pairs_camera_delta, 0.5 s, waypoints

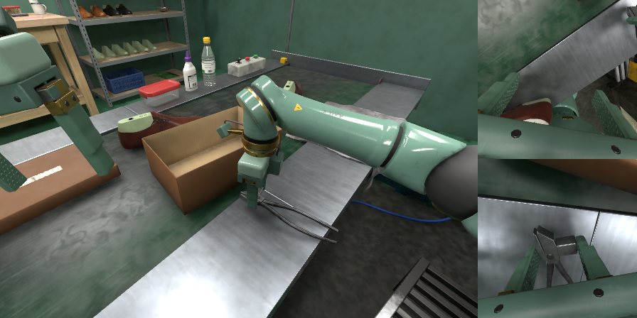R 40 76 507, 0 80 60, 38 -56 74, 49. L -197 12 246, 19 77 61, 98 -17 -9, 98. Head -3 37. Camera 1110, 0 -80 -61

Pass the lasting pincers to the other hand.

R: position x=+1 y=-27 z=-23 rotation rx=+0.0 ry=+0.1 rz=+0.0 grip=-10 | L: position x=+37 y=-19 z=-1 rotation rx=+1.6 ry=+9.8 rz=-10.4 grip=-8
